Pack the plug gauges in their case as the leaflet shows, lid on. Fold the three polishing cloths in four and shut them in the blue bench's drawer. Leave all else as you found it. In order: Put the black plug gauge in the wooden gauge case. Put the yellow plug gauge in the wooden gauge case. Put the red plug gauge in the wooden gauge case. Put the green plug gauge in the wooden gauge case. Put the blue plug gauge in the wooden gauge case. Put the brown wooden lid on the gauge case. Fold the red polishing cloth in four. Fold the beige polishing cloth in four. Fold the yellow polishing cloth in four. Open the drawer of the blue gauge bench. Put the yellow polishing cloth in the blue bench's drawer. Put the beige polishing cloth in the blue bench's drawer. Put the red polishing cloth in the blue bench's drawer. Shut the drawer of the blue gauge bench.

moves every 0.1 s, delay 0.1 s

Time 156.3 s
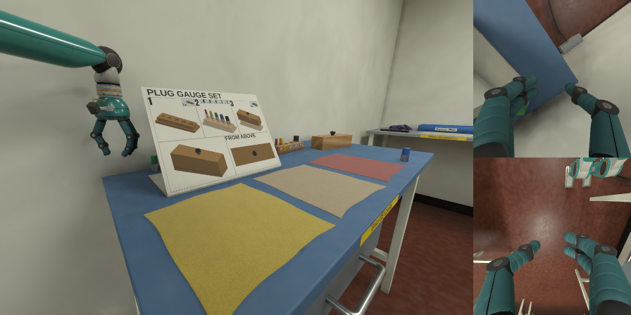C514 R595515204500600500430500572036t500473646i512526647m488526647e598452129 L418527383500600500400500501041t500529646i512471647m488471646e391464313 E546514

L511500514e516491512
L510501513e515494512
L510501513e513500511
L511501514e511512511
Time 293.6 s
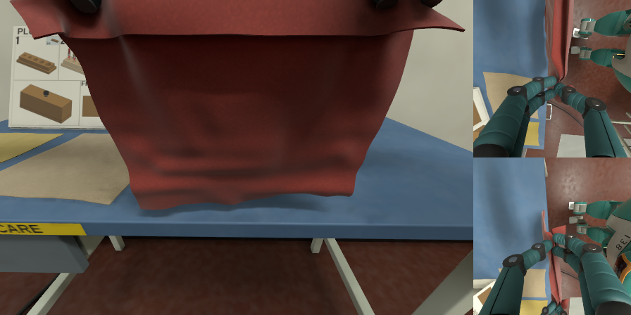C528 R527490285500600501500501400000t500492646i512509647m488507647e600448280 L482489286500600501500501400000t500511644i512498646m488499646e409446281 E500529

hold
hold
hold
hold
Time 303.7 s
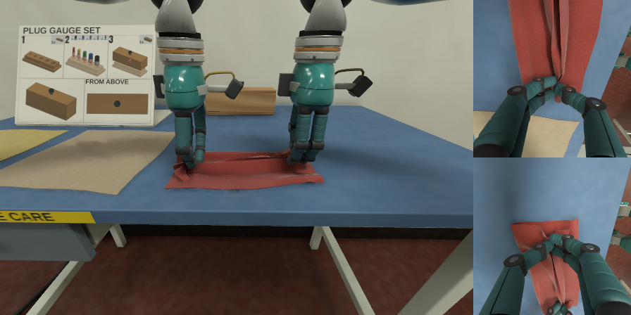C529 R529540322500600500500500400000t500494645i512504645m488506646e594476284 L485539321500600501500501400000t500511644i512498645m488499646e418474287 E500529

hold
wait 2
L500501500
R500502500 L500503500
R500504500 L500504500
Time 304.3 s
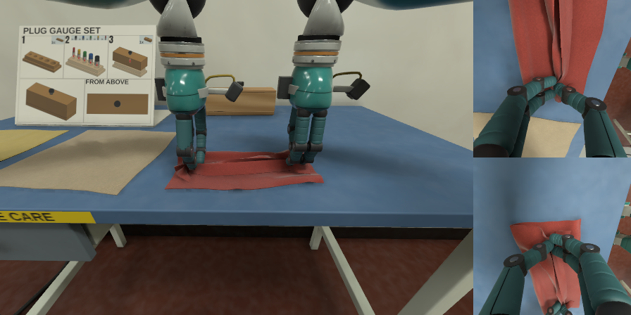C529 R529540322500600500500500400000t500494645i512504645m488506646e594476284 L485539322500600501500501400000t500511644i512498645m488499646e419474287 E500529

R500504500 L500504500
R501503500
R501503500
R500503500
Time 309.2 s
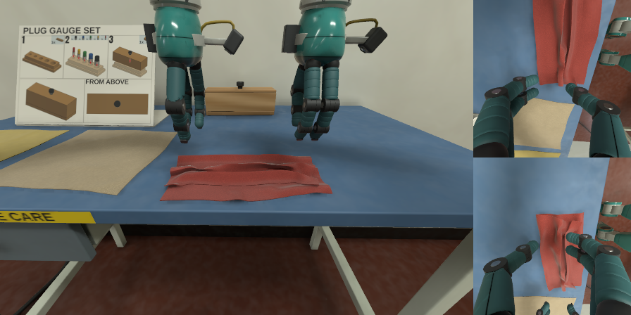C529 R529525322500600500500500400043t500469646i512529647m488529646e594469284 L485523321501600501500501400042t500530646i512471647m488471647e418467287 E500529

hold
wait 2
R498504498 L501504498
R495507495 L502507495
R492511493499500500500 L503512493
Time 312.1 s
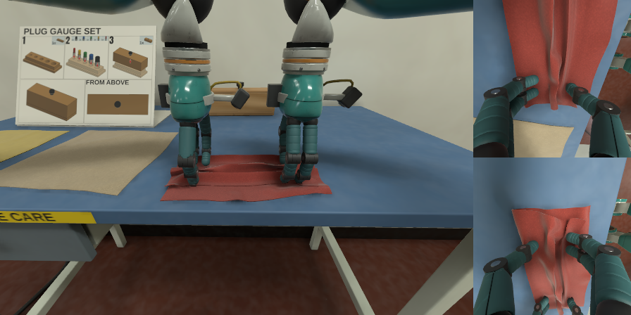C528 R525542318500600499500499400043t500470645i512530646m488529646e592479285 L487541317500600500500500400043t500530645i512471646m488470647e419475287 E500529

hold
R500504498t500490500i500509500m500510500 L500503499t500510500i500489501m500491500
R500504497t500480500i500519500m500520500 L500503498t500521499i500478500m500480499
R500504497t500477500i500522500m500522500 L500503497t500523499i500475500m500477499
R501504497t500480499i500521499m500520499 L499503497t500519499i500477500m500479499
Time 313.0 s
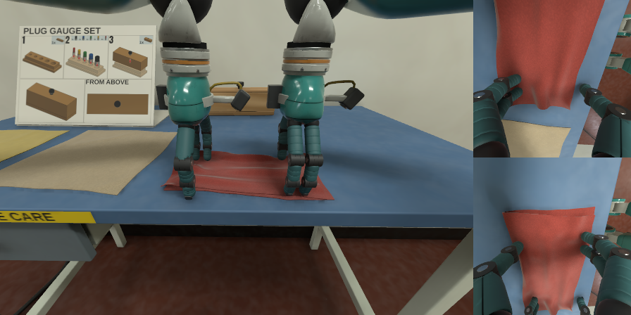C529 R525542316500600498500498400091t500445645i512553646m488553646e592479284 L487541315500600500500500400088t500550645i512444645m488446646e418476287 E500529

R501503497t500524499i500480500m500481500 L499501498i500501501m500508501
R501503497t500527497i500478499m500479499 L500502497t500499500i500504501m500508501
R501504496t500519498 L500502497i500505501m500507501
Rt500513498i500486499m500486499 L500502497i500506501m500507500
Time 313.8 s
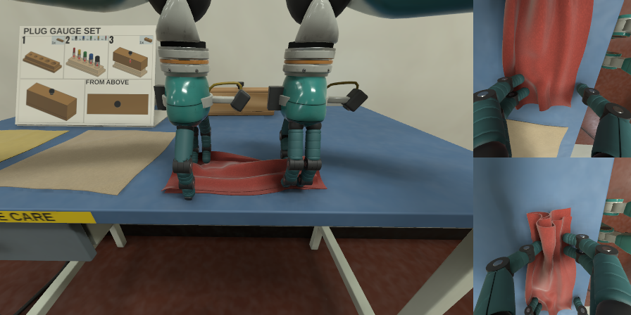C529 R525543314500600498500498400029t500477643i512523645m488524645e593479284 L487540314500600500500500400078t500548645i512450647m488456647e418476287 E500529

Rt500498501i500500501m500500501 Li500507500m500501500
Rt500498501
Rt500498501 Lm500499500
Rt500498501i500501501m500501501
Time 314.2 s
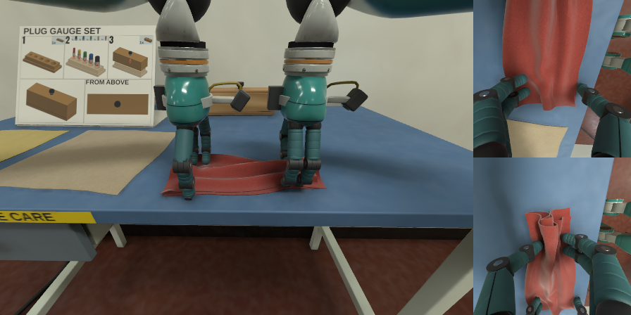C528 R525542314500600498500498400031t500476644i512523645m488524646e593479284 L487540314500600500500500400076t500548645i512454646m488455647e418476287 E500529

Li500503501m500498500
Rt500497501 L500502499
R501502501 L500501499m500498500
Ri500501501 L500500499m500498500
R501502500 L500498500i500502501
L500495500
R501501500 L500490500
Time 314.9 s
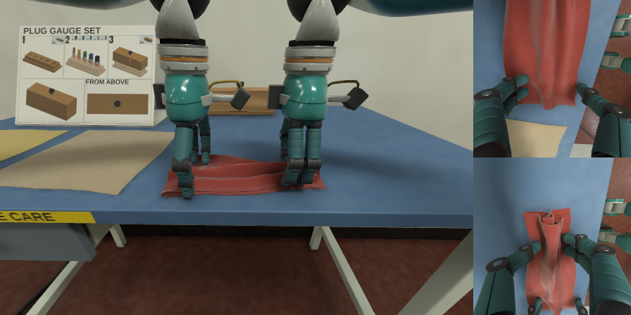C529 R525542314500600498500498400032t500474645i512523646m488524646e593479284 L487539314500600500500500400076t500548645i512456647m488454647e418475287 E500529

L500486500i500498499
L500481500
R500501500 L500478501
R500500500 L500478501
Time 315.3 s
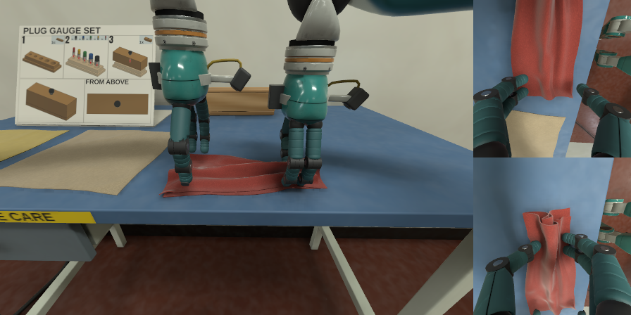C529 R525542314500600498500498400033t500474645i512523646m488525646e593479284 L487531314500600499500499400077t500548645i512454647m488454647e417471287 E500529

R500495500 L500483500i500499500
R500486500 L500491500
R500479500t500497500i500505500m500503500 L500498500
R500477500t500489500i500513500m500512500
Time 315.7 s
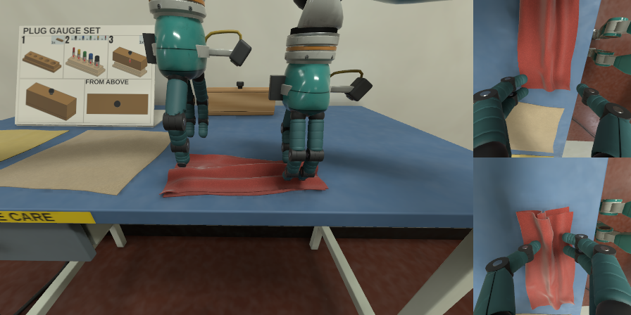C529 R525537314500600498499498400035t500473645i512524646m488525646e593476284 L487526314500600499500499400077t500548645i512454647m488454647e417469287 E500529

R500479500t500481500i500521500m500520500
R500481500t500483500
R500486500m500511500
hold
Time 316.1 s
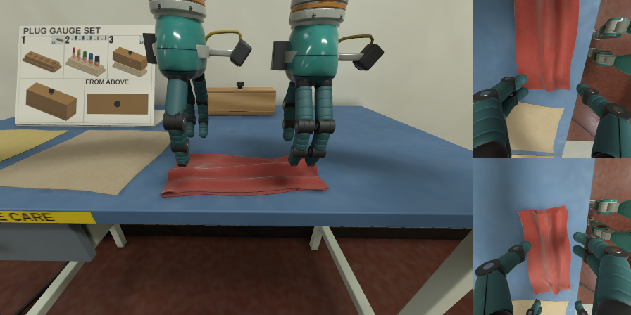C529 R525528314500600498499498400072t500455645i512544646m488544646e594472285 L487526314500600499500499400077t500548645i512454647m488454647e417469287 E500529

R500499500i500502500
hold
hold
R500501504t500508500i500492500m500492500 L499500505t500492500i500508500m500508500
R500500510t500513500i500488500m500488500 L498500510t500488500i500512500m500512500
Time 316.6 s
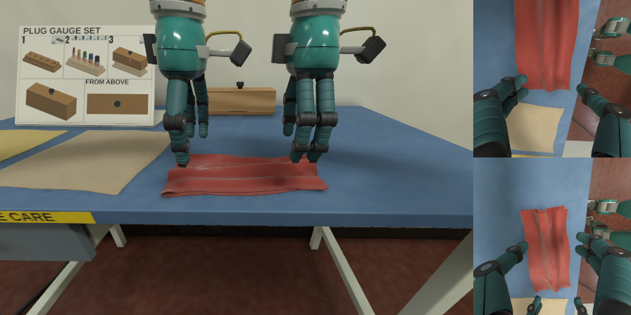C529 R525528315500600498499498400072t500455645i512544646m488544646e593472285 L487526314500600499500499400075t500547645i512455647m488455647e418469287 E500529

R501500515i500488500m500488500 L496500516t500489500i500512500m500512500
R501500519t500512500i500488500m500488500 L495500520t500489500i500512500m500512500
R501500523501500500500t500502500i500498500m500498500 L494500524501500500500t500492500i500507500m500507500
R501500525t500509499i500493499m500493499 L494500527t500494499i500504499m500504499
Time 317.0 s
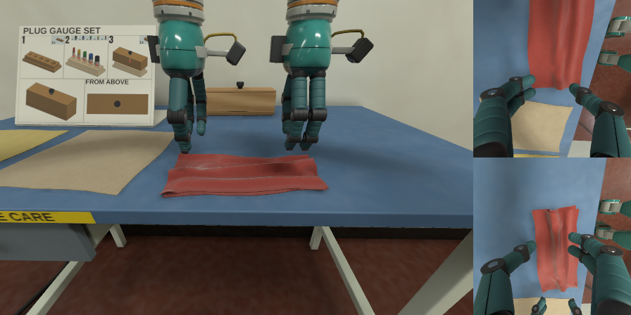C529 R525528323500600498500498400045t500468645i512531647m488531647e590472286 L485526323500600499500499400047t500533646i512469647m488469647e419469288 E500529

R502499524t500504500i500495500m500495500 L494500526t500497500i500503500m500503500
R501500521501500500500t500508499i500494499m500494499 L495500522501500500500t500496499i500503499m500503499
R501500517t500501501i500498501m500498501 L496500517t500489497i500509498m500509498
R501500512t500505499i500496499m500496499 L497500512t500498500i500501500m500501500
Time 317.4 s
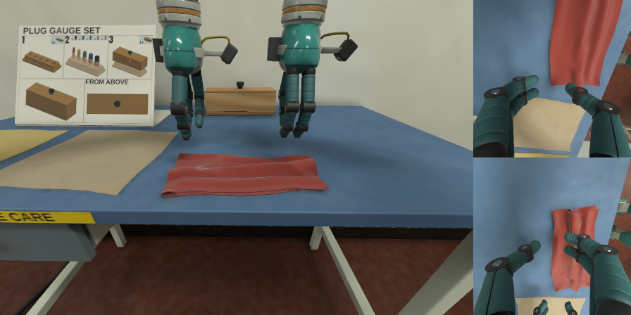C529 R526528332500600499500499400034t500474645i512526646m488526646e586471287 L483526333500600500500500400037t500527644i512473646m488473646e422469288 E500529

R500500506t500498501i500500501m500500501 L499500506t500492498i500506499m500506499e502496501
R500500502 L500500502t500504502i500498501m500498501
Li500499501m500499501
Rm500501500
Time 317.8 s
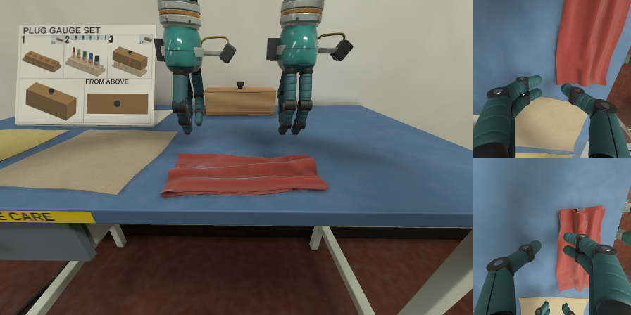C529 R526528333500600499500499400036t500473646i512526647m488526647e585471288 L482526334500600501500501400033t500525645i512475646m488475646e423468289 E500529

hold
B500502500
B500505499
B500509499
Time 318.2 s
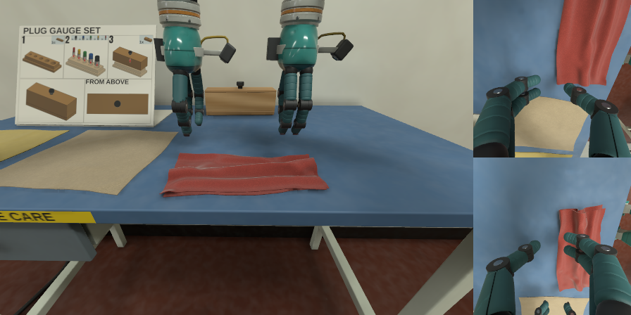C529 R526528333500600499500499400036t500473646i512526647m488526647e585471288 L482526334500600501500501400036t500527645i512474647m488474646e422468289 E500529

B500513498
B501517498
B501521498
B500524497
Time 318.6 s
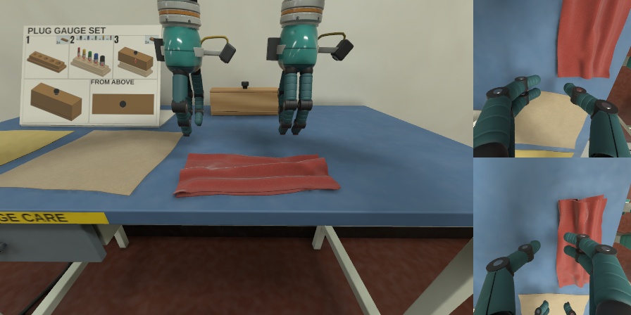C529 R526528333500600499500499400036t500473646i512526647m488526647e585471288 L482526334500600501500501400036t500527645i512474647m488474646e422468289 E500529

B500527497
B500529496
B501531496
B501533496
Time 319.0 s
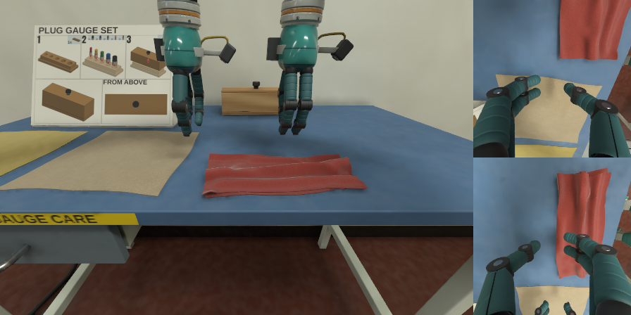C529 R526528333500600499500499400036t500473646i512526647m488526647e585471288 L482526334500600501500501400036t500527645i512474647m488474646e423468289 E500529

B500535496
B500537496
B501538495
B501538495
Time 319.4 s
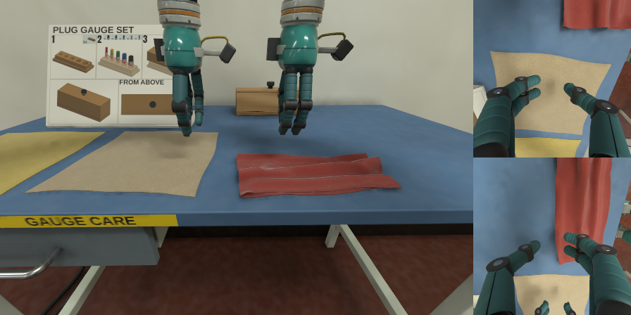C528 R526527333500600500500500400036t500473646i512526647m488526647e585471288 L482526334500600501500501400036t500527645i512474647m488474646e423468289 E500529

B501538495
B500538496
B500538496
B500537496
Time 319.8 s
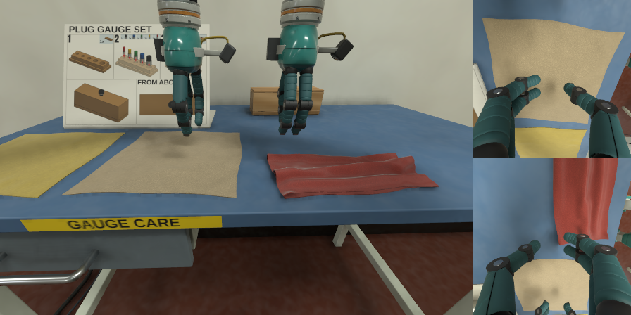C529 R526528333500600499500499400036t500473646i512526647m488526647e585471288 L482526334500600501500501400036t500527645i512474647m488474646e423468289 E500529

B501536495
B501533496
B501531496
B500529496
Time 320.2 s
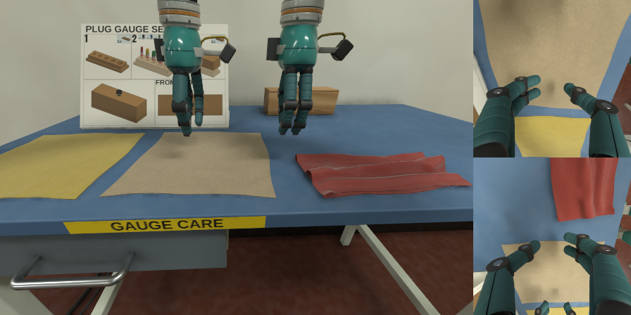C529 R526528333500600499500499400036t500473646i512526647m488526647e585471288 L482526334500600501500501400036t500527645i512474647m488474646e423468289 E500529

B500526497
B500523497
B500520498
B500517498
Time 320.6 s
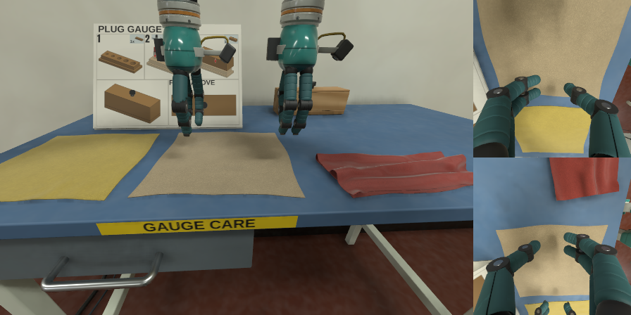C529 R526528333500600499500499400036t500473646i512526647m488526647e585471288 L482526334500600501500501400036t500527645i512474647m488474646e423468289 E500529

B501513498
B501509499
B500506500
hold
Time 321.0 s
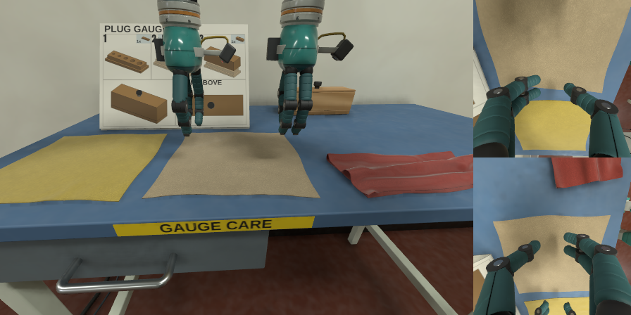C529 R526528333500600499500499400036t500473646i512526647m488526647e585471288 L482526334500600501500501400036t500527645i512474647m488474646e423468289 E500529

hold
hold
hold
hold
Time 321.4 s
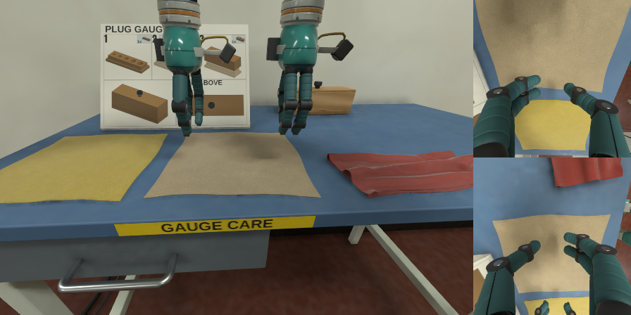C529 R526528333500600499500499400036t500473646i512526647m488526647e585471288 L482526334500600501500501400036t500527645i512474647m488474646e422468289 E500529

hold
R500503500 L500503500
R500507500 L500506500
R499511500 L500511500
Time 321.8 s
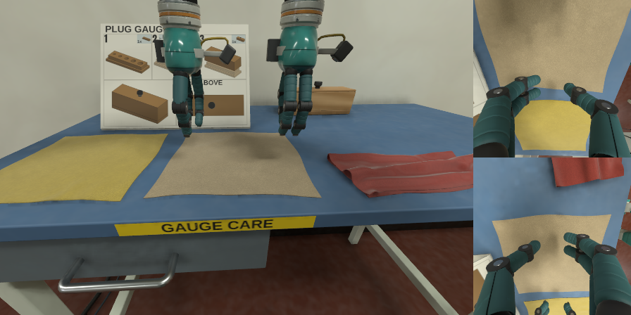C529 R526529333500600499500499400036t500473646i512526647m488526647e585472288 L482528334500600501500501400036t500527645i512474647m488474646e423468289 E500529

R499513501 L501513500
R499516501 L501516500
R499517501 L500516500
R499516501 L500516500
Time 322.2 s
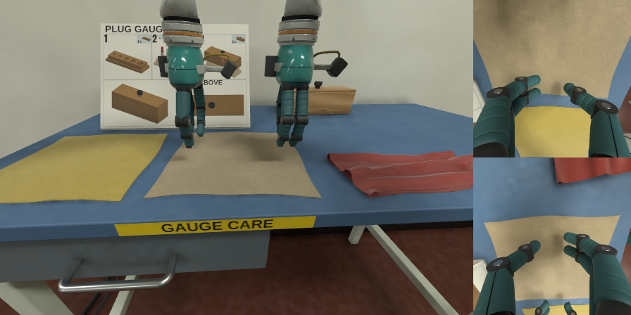C529 R525535334500600499500499400036t500473646i512526647m488526647e584475288 L483534334500600501500501400036t500527645i512474647m488474646e423472289 E500529

R499514500501500500500 L501514501
R499511500 L501511500
R499508500 L500508500
L500504500
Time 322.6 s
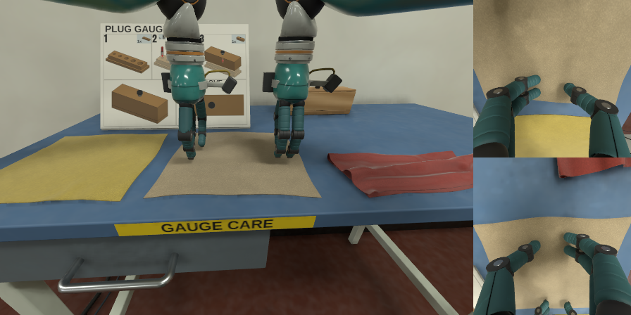C529 R525540334500600500500500400036t500473646i512526647m488526647e584478287 L483539335500600501500501400036t500527645i512474647m488474646e424475289 E500529

hold
R500500500
L500500500
hold
R500502500 L500502500
R500503500 L500503500
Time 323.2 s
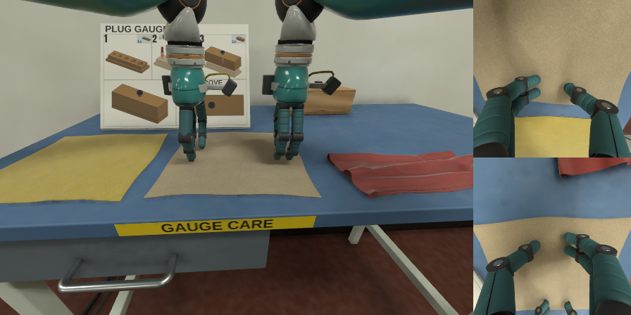C529 R525541334500600500500500400036t500473646i512526647m488526647e584478287 L483540335500600501500501400036t500527645i512474647m488474646e424475288 E500529

R500504500 L500503500
R500503500 L500503500
R500503500 L500504500
R500504500 L500504500
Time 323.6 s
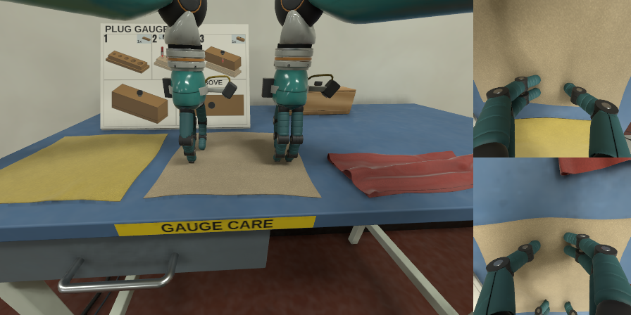C529 R525542334500600500500500400036t500473646i512526647m488526647e584479287 L483541335500600501500501400036t500527645i512474646m488474646e424476289 E500529

R500505500
L500504500
Ri500501500
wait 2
Rt500505500i500496501m500496501 Lt500495500i500504500m500505500
hold
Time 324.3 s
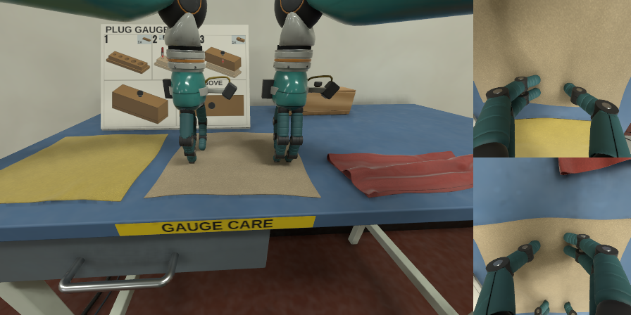C528 R525542334500600500500500400035t500473646i512525646m488526646e583479288 L483541335500600501500501400035t500527645i512474646m488475646e424476289 E500529

R500503501t500505500m500495500 L500503500
R501503501t500505500i500495500m500495500 Lt500495500i500504500m500505500
Rt500505500i500495500m500495500 L499502501m500505500
Rt500505500i500495500m500495500 Lt500495500i500504501
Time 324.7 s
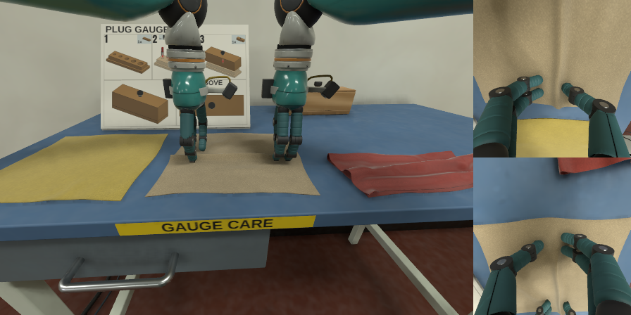C528 R525542334500600500500500400023t500480646i512520646m488520647e583479288 L483540334500600501500501400026t500522645i512479646m488481646e424476289 E500529

Rt500505500i500496500m500495500 Lt500495500i500504501m500505500
Rt500505500i500496500m500495500 L499503501t500495500m500505500
Rt500505500i500496500m500495500 Lt500495500i500504500m500505500
Rt500505500i500496500m500495500 Lt500495500i500505500m500505500
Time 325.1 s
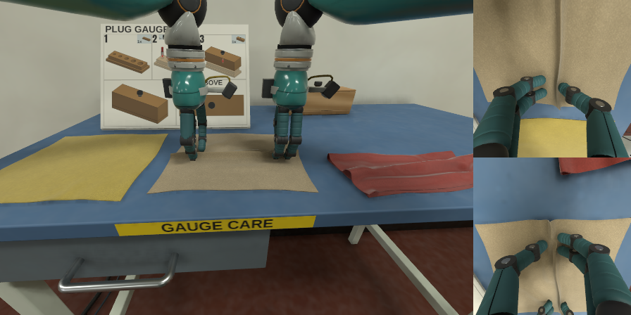C529 R525542334500600500500500400012t500485645i512515646m488514646e584479287 L483540335500600501500501400016t500517645i512483646m488486647e424476289 E500529

Rt500505500i500496500m500495500 Lt500495500m500505500
Rt500505500i500496500m500495500 Lt500495500i500504500m500505500
R500504500t500505500i500496500m500496500 Lt500495500i500504500m500505500
Rt500504500i500496500m500496500 L500504500t500495500i500504500m500505500
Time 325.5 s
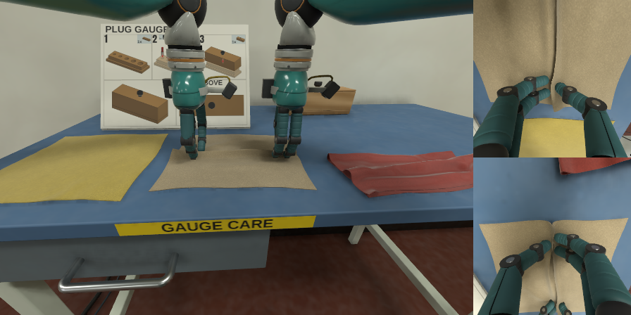C528 R525542334500600500500500400002t500491645i512510646m488510646e584479287 L483541335500600501500501400005t500512645i512488646m488491647e424476289 E500529

Rt500504500i500496500m500495500 Lt500495500i500504500m500505500
Rt500505500i500496500 Lt500495500i500504501m500506500
Rt500500499i500496500m500499500 L499504501t500494500i500504501m500506500
Rt500500499i500495500 Lt500498499i500505500m500502499
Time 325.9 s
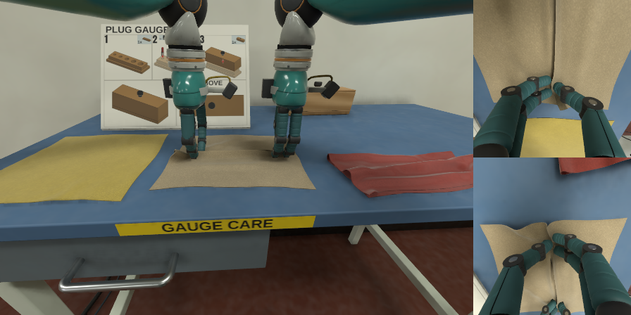C528 R525542334500600501500501400000t500492646i512508647m488509647e583479288 L483540335500600501500501400001t500510647i512491647m488494648e424476289 E500529

Ri500495500 Li500507500
Ri500495500 L499504501i500507499
Ri500495500 Lt500497499i500502499m500503499
R501503501t500508496i500494497m500494497 Lt500489495i500506496m500509496
Rt500516492i500489494m500487494 Lt500481491i500511494m500515493
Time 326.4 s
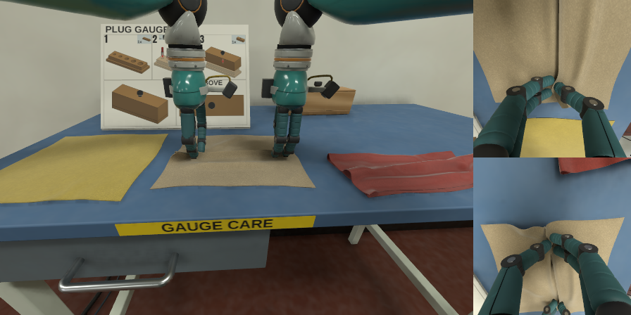C528 R525542334500600500500500400000t500490646i512504647m488508647e583479288 L483540335500600501500501400000t500511646i512495647m488493647e424476289 E500529

Rt500522488i500484491m500483492 L499503500t500476488i500516492m500519491
R501503500m500485493 Lt500477488
Ri500484492
R501504500 L499504501
hold
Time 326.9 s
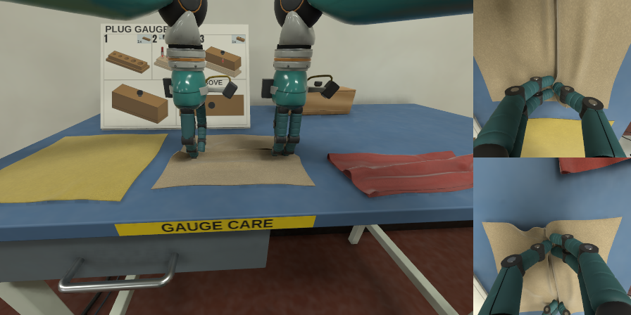C528 R525542334500600500500500400000t500492645i512504646m488505645e583479288 L483540335500600501500501400000t500510646i512495646m488496647e424476289 E500529

hold
R501505500
L499505500
hold
hold
L499504500
hold
hold
hold
R501504500
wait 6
R501501500 L499501500
R501498500 L499498500
R500494500 L500493500
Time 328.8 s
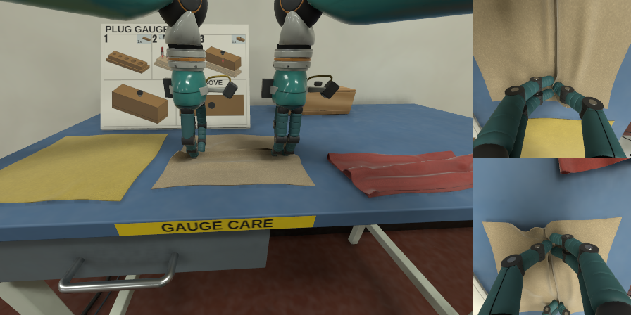C529 R525542334500600500500500400000t500492645i512504646m488505645e584479287 L483540334500600501500501400000t500510646i512495647m488496647e424475289 E500529

R499489500 L501489500
R499486500 L501487500
R499485500 L500486500
R500485500 L500485500
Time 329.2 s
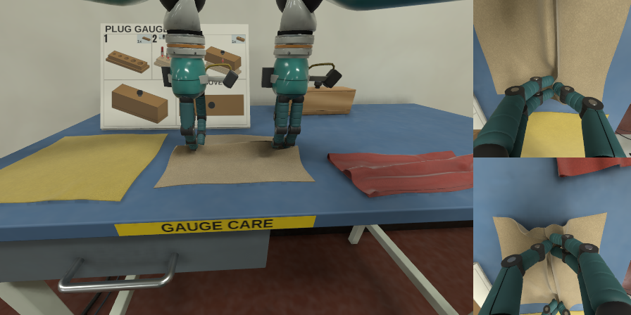C529 R524536334500600500500500400000t500492645i512504646m488504645e584476288 L483534335500600501500501400000t500510646i512495647m488496647e424473289 E500529

R500486500 L501486500
R500487500 L501487500
R500488500 L500488500
R500491500 L500491500
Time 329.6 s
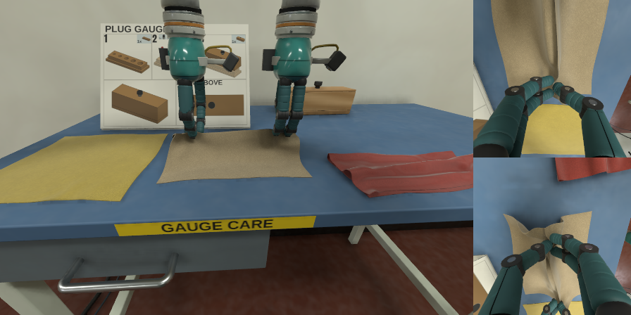C529 R524530334500600500500500400000t500492645i512504646m488504645e584473288 L484528335500600501500501400000t500510646i512495647m488496647e424470289 E500529

R499494500 L500494500
hold
R500500500
hold
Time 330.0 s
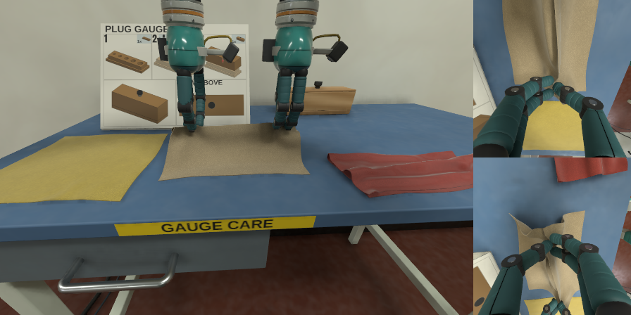C529 R524528334500600500500500400000t500492645i512504646m488504645e584472288 L484526335500600501500501400000t500510646i512495647m488496647e424469289 E500529

L500501500
hold
hold
hold
L500501500
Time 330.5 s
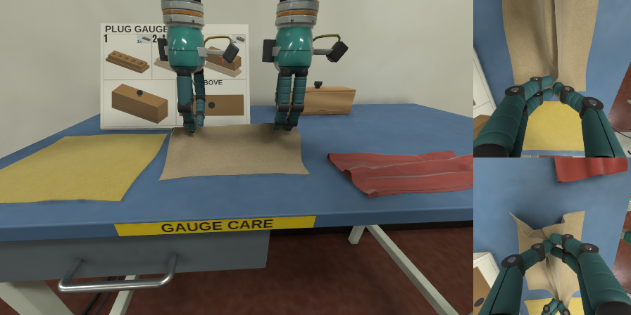C529 R524528334500600500500500400000t500492645i512504646m488504645e584472288 L484526335500600501500501400000t500510646i512495647m488496647e424469289 E500529

R501501500
hold
R500501500
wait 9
R500496499 L500496500
